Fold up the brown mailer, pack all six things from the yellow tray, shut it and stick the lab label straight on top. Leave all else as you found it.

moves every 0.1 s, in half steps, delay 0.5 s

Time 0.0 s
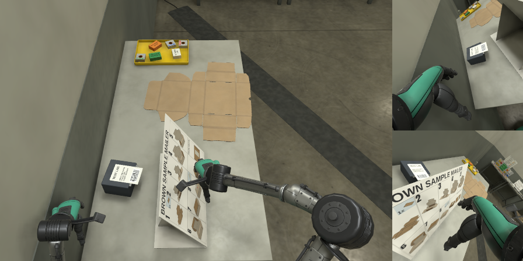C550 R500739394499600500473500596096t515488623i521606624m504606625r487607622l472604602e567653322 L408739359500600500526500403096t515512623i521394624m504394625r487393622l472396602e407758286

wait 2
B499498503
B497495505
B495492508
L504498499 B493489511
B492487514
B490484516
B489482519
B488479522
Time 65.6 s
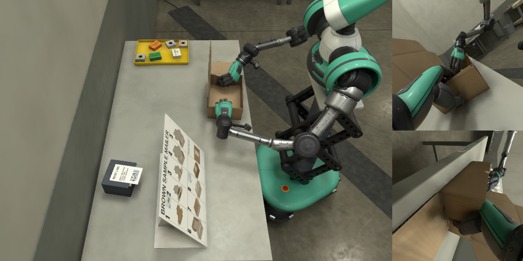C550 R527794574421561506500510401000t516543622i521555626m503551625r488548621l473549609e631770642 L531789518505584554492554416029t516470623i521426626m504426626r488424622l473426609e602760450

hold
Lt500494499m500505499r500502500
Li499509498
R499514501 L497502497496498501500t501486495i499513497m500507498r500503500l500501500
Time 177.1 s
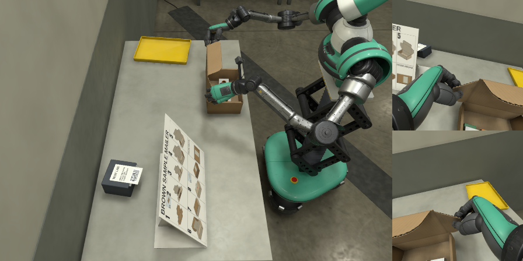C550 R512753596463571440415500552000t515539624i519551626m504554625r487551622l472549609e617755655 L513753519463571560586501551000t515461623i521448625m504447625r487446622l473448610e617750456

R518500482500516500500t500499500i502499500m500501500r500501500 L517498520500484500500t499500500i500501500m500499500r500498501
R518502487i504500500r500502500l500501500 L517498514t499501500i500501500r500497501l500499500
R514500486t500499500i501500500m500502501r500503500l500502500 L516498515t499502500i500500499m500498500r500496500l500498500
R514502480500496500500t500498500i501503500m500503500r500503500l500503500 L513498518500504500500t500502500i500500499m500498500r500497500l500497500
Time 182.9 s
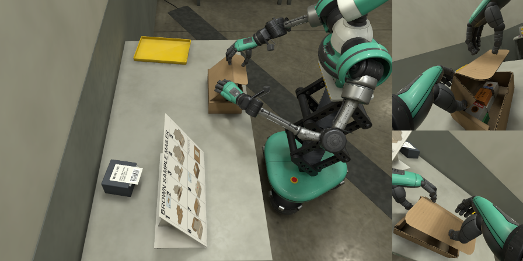C550 R542751557479598499402479501048t515515624i521578625m504578625r488579621l472581609e599750630 L531767532480575563564559450053t516487625i521418625m504420625r488419622l473417609e630761457

Li499504500
Lt501496500
R499506499
R494516500
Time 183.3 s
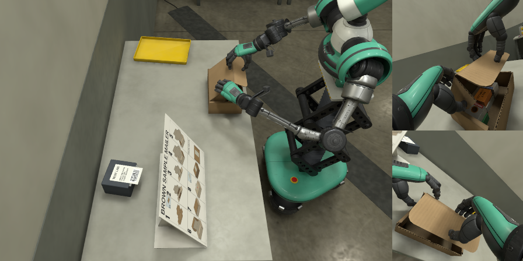C550 R542754557479598499402479501048t515515624i521578625m504578625r488579621l472581609e599751630 L531767532480575563564559450053t515488624i521420625m504420625r488419622l473417609e630761457

R492524500 Li500503500
R492526500500500503500t501501500
R492528500500500506500 L500500500500500503500t501496501
R490530499500500508500t501503500 L503502500500500506500
R496536499500500514500 L504504499500498508500i500498500
R507540501502500524500t501504500 L504506499499498510500i500497500
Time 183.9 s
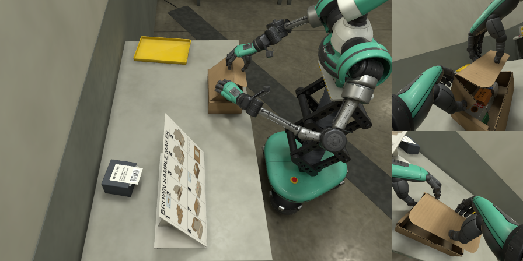C550 R541756557479598499402479501049t515514624i521578625m504578625r488579621l472581609e600752630 L531767532480575563564559450052t515488624i521421625m504420625r488419622l473417609e630761457

R518548501502500533500 L503490480500500508500t502496500
R521550501500500537500t502505500 L501458450
R523552500499500538500i500499500m499499501e537524534 L498434428
R521550501500500537500 L497432426500500500500t500501499
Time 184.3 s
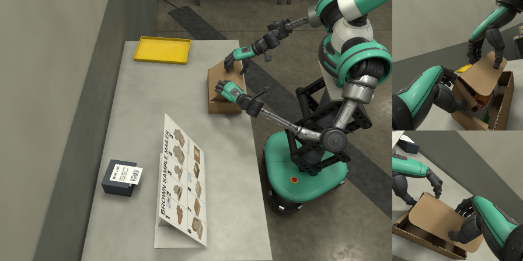C550 R539760557475597500403475501051t514513624i521579625m504579625r488579621l472581609e602754632 L531767532478575563563560450050t515487625i521423625m504420625r488419622l473417609e631762457

R520534500500500514500t501505500 L510440428504494501500t499503499
R517508497500500472500i500498500 L535446422511484506500t499503500
R514492494498500445500t501505500 L560460419518476510500t499506500i500495500m500496500r500496500l500496500
R514496494500500441500t500501500i500497500m500497499 L575480428521472513500t499510500i500490500m500491500r500491500l500493500e627530499
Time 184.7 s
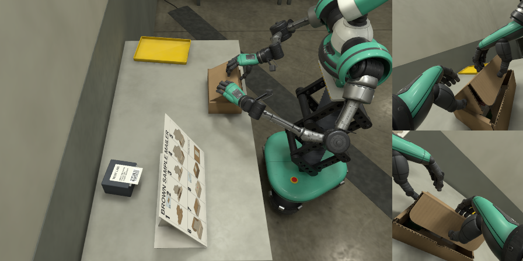C550 R542768557454589500411454501050t515514624i521579625m504579625r488579621l472581609e609760638 L532762525474574563560563450048t516484625i521420625m504420625r488419622l473417609e633760453

R511508497500500449500t499498500m501495499 L582496435524470513500i500492500l500494500e635554535
R504512499500500455500t499497500 L587504435526466514500
R500518500498500459500i500501500m501495499e483492477 L587506432526466514500l500499500
R500516500500500469500i500501500 L578504439523470511500
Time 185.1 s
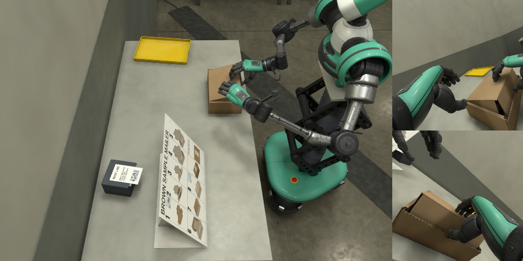C550 R545773557455589500411455501047t516518624i521579626m503581626r488579621l472581609e610761637 L536750510468570564561567458051t516486624i521420625m504419625r488419622l473417609e645756446

R501516501500500480500 L561502453517476508500
R501514499m500498499 L534502474510486504500
R500516500m500501500 L513502490
R500512500m500502501
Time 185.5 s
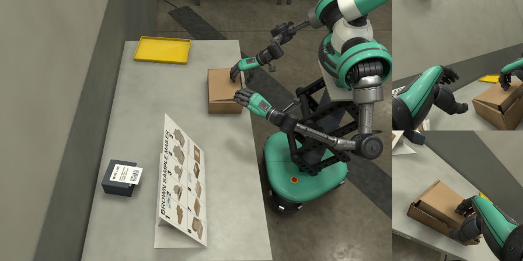C550 R548775556491600499400491501047t515516624i521577626m504579625r488579621l472581609e606760631 L553749495445553564560579487069t515495624i521411625m504411625r488410622l473410609e673767457

R500504500t500498500i500501500m500504501r500502500l500501500
R499474499t500497500l500502500
R493436496t500498500m500504500
R472400489499498499500m500502500
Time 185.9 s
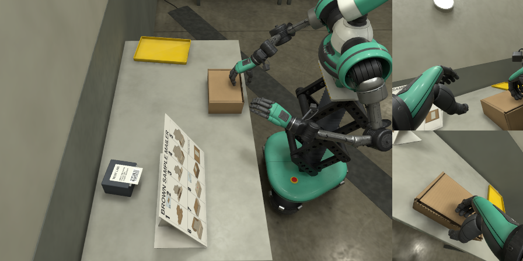C550 R549778556500600499400500501046t515516624i521579626m504576624r488579621l472581609e606760630 L561748488435545561558582500070t515496624i521411625m504411625r488410622l472409609e684771467

R448388482500494497500e442428462
R426384475500492497500e429390472
R415386472500492497500e431362482
R411390474500492497500e442352482
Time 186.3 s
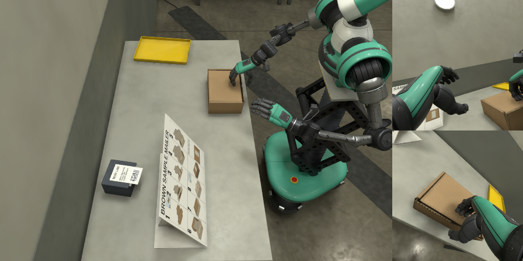C550 R549775556500600499400500501051t515514624i521580625m504579625r488581621l472583609e604758629 L561749488436546562558582500070t515496624i521411625m504411625r488410622l472409609e684771467

R411390474500494497500e460358469
R411392476497494497500e477380452
R415398478496494499500
R431418482497494500500
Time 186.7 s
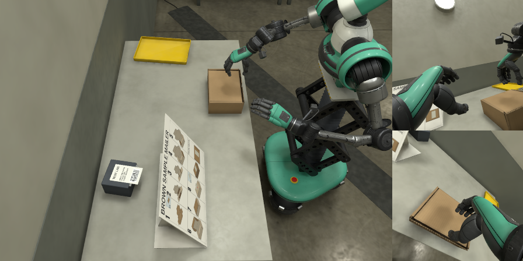C550 R538753552502600499400502497052t515514624i521580625m504581625r488581621l472583609e591739623 L561749488436546562558582500070t515496624i521411625m504411625r488410622l472409609e684771467

R449438483500496500500
R470464490e506454466
R486486497e504480490
R496500501500500503500
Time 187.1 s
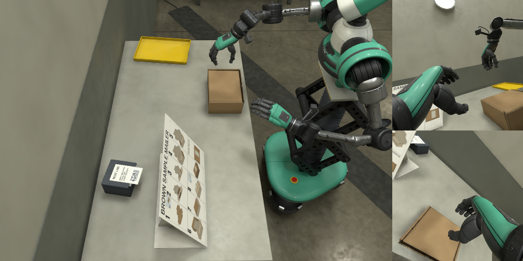C550 R520732547506600499400505492052t515514624i521580625m504581625r488581621l472583609e586713613 L561749488436546562558582500070t515496624i521411625m504411625r488410622l472409609e684771467

R499502501
hold
B501501500
B505506501
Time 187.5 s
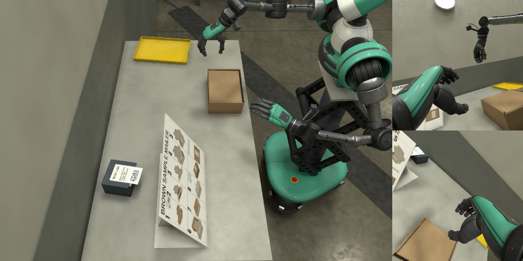C550 R512721544507600499401506490052t515514624i521580625m504581625r488581621l472583609e586704605 L561749488436546562558582500070t515496624i521411625m504411625r488410622l472409609e684771467

B511515503
B518524504
B525532505
B531539506
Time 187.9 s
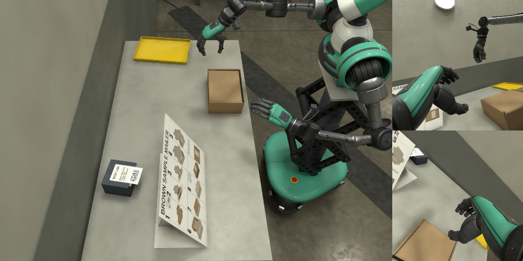C550 R511721544506600499401506490052t515514624i521580625m504581625r488581621l472583609e586704605 L561749488436546562558582500070t515496624i521411625m504411625r488410622l472409609e684771467

B535546508
B539551509
B542554509
B543556509
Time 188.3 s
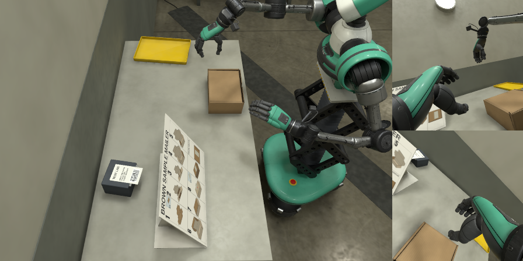C550 R507721537505600499401505489052t515514624i521580625m504581625r488581621l472583609e579704596 L557748481435546561558582500070t515496624i521411625m504411625r488410622l472409609e678771459

B543557509
B543557510
B542554509
B539550509
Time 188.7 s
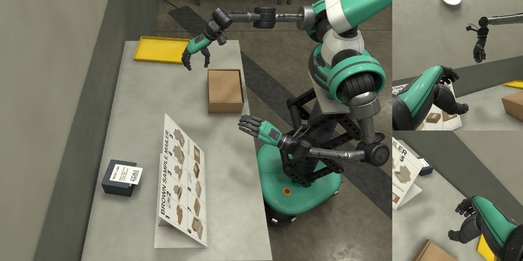C550 R492721514506600499401505487052t515514624i521580625m504581625r488581621l472583609e563704574 L544748460434546560558582502070t515496624i521411625m504411625r488410622l472409609e665771440

B535545507
B531539507
B525532505
B518524504
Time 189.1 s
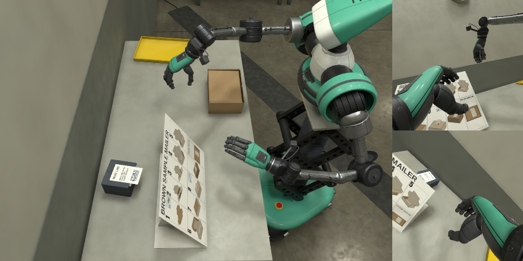C550 R476721487506600499401506484052t515514624i521580625m504581625r488581621l472583609e546704549 L529749434432546558558581503070t515496624i521411625m504411625r488410622l472409609e651771417

B511515502
hold
hold
hold
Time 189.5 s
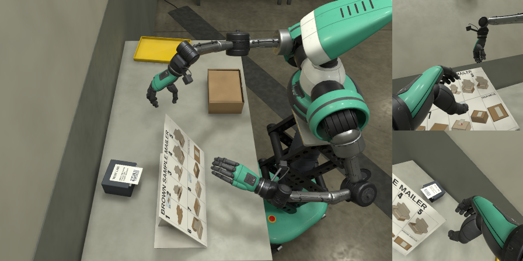C550 R463721463506600500402506482052t515514624i521580625m504581625r488581621l472583609e533704531 L517749411431546557558581505070t515496624i521411625m504411625r488410622l472409609e641771401

hold
hold
hold
hold
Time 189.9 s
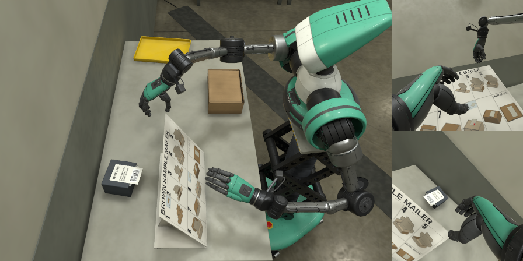C550 R460721458506600500402506482052t515514624i521580625m504581625r488581621l472583609e531704526 L515749407431545556558581505070t515496624i521411625m504411625r488410622l472409609e639771397

hold
hold
hold
R503506497
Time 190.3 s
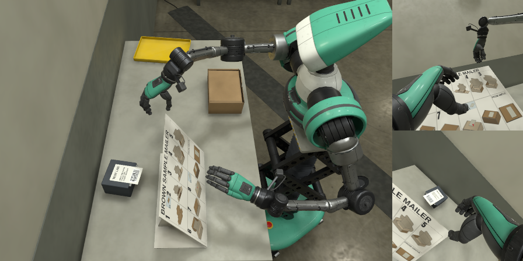C550 R461721459506600499402506482052t515514624i521580625m504581625r488581621l472583609e531704526 L515749408431546556558582505070t515496624i521411625m504411625r488410622l472409609e639771397

R516534493
R531564491
R537578491
R532570490
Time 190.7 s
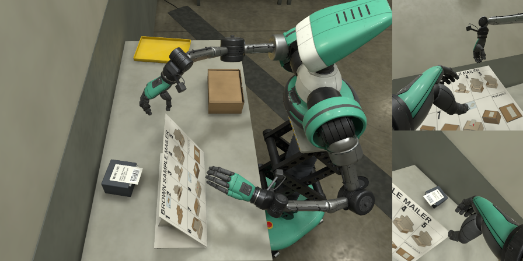C550 R461721460506600499402505482052t515514624i521580625m504581625r488581621l472583609e531704526 L515749408431546556558582505070t515496624i521411625m504411625r488410622l472409609e639771397

R521542493
hold
hold
R500500500t500503500i500497500m500497500r500497500l500496500
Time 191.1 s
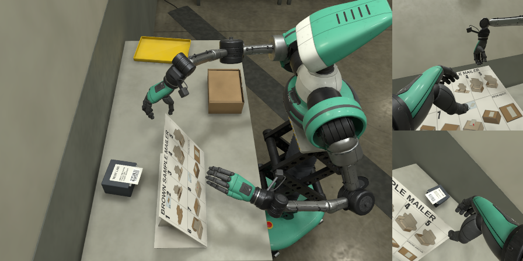C550 R465729458505600499402505482052t515514624i521580625m504581625r488581621l472583609e530712530 L515749408431546556558582505070t515496624i521411625m504411625r488410622l472409609e639771397

Rt500505500i500495500m500495500r500495500l500494500
Rt500505500i500495500m500495500r500495500l500494500
Rt500505500i500495500m500495500r500495500l500494500
Rt500504500i500495500m500495500r500495500l500494500
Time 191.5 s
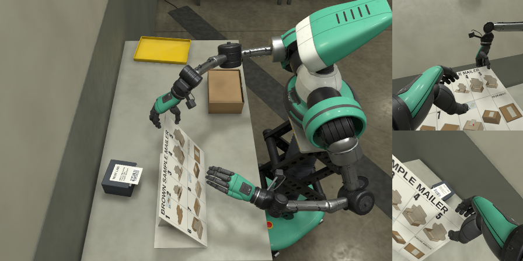C550 R468737457505600499402505482052t515514624i521580625m504581625r488581621l472583609e530716532 L515749408431546556558582505070t515496624i521411625m504411625r488410622l472409609e639771397

Rt500504500i500495500m500495500r500495500l500494500
Rt500504500i500495500m500495500r500495500l500494500
Rt500504500i500495500m500495500r500495500l500495500
Rt500505500i500495500m500495500r500495500l501495500
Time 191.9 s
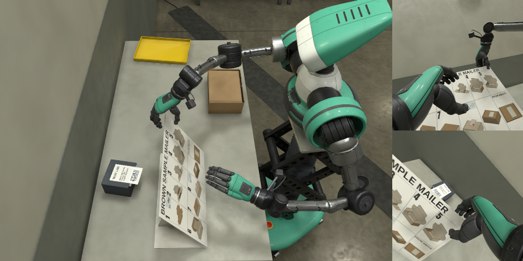C550 R468737457506600499402505482040t515519625i521574625m504575625r488575621l472576609e530716532 L515749408431546556558582505070t515496624i521411625m504411625r488410622l472409609e639771397

Rt500505500i500495500m500495500r500495500l501495500
Rt500505500i500494500m500495500r500495500l500495500
Rt500505500i500494500m500495500r500495500l500495500
Rt500505500i500494500m500495500r500495500l500495500
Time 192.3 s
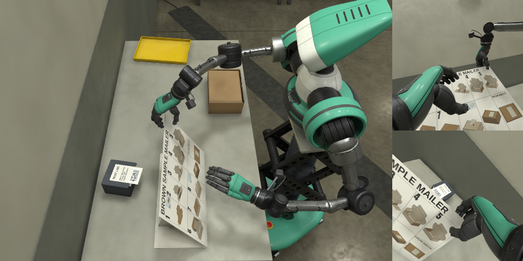C550 R468737457506600499402505482031t515523625i521568626m504569625r488569621l472569609e530716532 L515749408431546556558582505070t515496624i521411625m504411625r488410622l472409609e639771397

Rt500505500i500494500m500495500r500495500l500495500
Rt499505500i500494500m500495500r500495500l500495500
Rt499505500i500497500m500495500r500495500l500495500
Rt500506500i500500499m500495500r500495500l500496500
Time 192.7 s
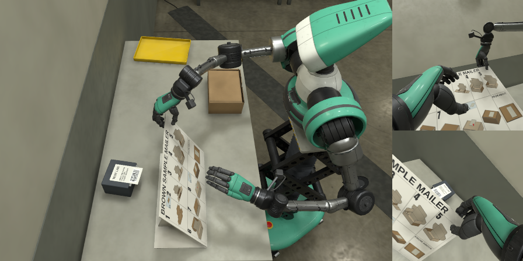C550 R468737457506600499402505482018t515529625i521561626m504563625r488563621l472562609e530716532 L515749408431546556558582505070t515496624i521411625m504411625r488410622l472409609e639771397

Rt500502499i500497499m500499499r500494500l500497500
Rt501509497i500492498m500499499r500494500l500497500
Rt502516493i499488496m500498498l501499500
Rt502522491i499487495m500496498l501498499
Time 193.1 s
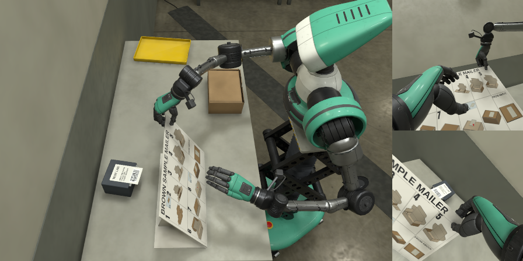C550 R468737457506600499402505482006t515535625i521555626m504556626r488556622l472556609e530716532 L515749408431546556558582505070t515496624i521411625m504411625r488410622l472409609e639771397

Rr501497498
R500498503i499488495r501496498
R499498516l501499500
R497500534r500498499
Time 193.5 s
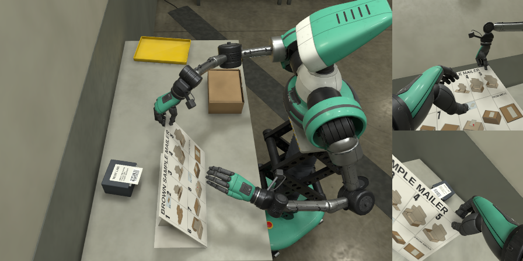C550 R468737457506600499402506482002t515536625i521554626m504553625r487550622l472552609e530716532 L515749408431546556558582505070t515496624i521411625m504411625r488410622l472409609e639771397

R499500555
R499500569
R499500583e503512576
R496500589
R496500583
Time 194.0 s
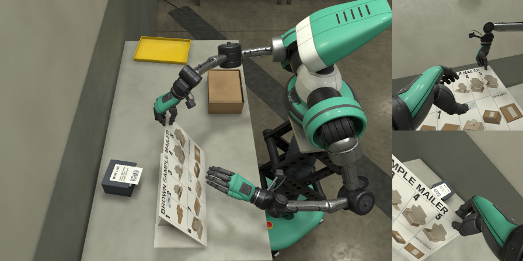C550 R468737459506600500402506482000t516538624i521553625m504552624r488549622l472552609e529717534 L515749408431546556558582505070t515496624i521411625m504411625r488410622l472409609e639771397

R499500566
R500500540
hold
hold
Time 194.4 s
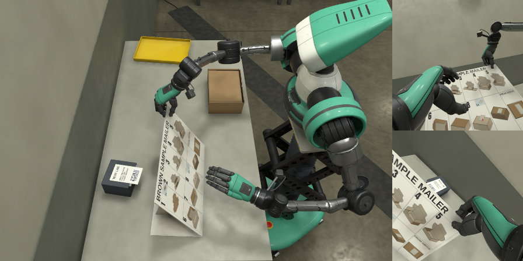C550 R468737473506600499402506482000t516538624i521554626m504552624r487549621l473551609e530719548 L515749408431546556558582505070t515496624i521411625m504411625r488410622l472409609e639770397

hold
Rt500520492i499487495r501497499
R500500511499498501500
R499500533
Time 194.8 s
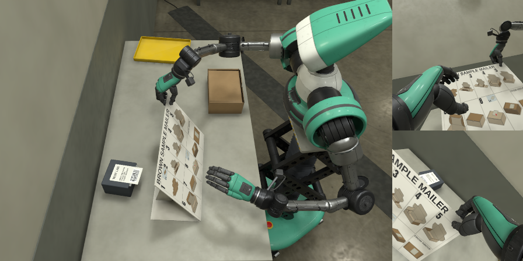C550 R467737484506600499402506482000t516538624i521554626m504552624r487549621l473551609e531721555 L515749408431546556558582505070t515496624i521411625m504411625r488410622l472409609e639771397

R497502557500496503500
R496502575
R496502589500496500500
R496502595500494500500
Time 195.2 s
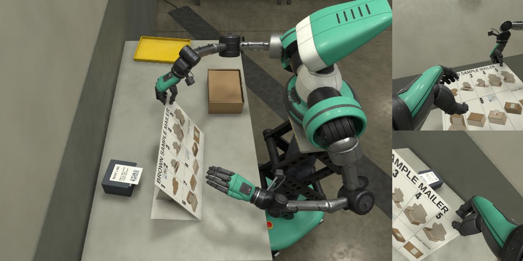C550 R467737485506600499402506481000t516538624i520554626m504552624r488548622l473551609e531721556 L515749408431546556558582505070t515496624i521411625m504411625r488410622l472409609e639771397

R496502598e531504571
R499502600500494500500e536502572
R498502602500494500500e538502566
R498500599e538502558
